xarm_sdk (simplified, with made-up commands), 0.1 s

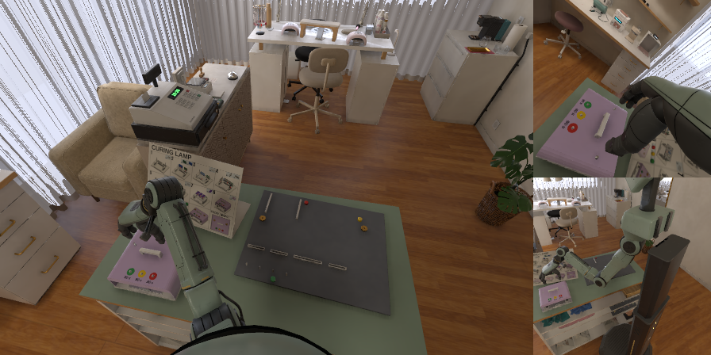R 596 288 214, 2 1 -100, 41 91 1, 86, tips 20 5 149, 30 110 150, 8 110 150, -13 49 79. Base. Camera 110 -12 921, 69 -11 -72, -16 -99 0
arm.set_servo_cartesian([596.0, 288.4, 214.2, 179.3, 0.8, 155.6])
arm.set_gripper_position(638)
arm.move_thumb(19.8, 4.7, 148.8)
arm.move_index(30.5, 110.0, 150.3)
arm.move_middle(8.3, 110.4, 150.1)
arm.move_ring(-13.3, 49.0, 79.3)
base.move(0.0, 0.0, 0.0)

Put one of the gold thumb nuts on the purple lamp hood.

arm.set_servo_cartesian([589.7, 248.3, 245.0, 179.3, 0.6, 153.3])
arm.set_gripper_position(502)
arm.move_thumb(19.8, 15.8, 148.8)
arm.move_index(30.5, 100.0, 150.3)
arm.move_middle(8.3, 99.5, 150.1)
arm.move_ring(-13.3, 48.8, 78.7)
base.move(0.1, 0.0, 0.0)
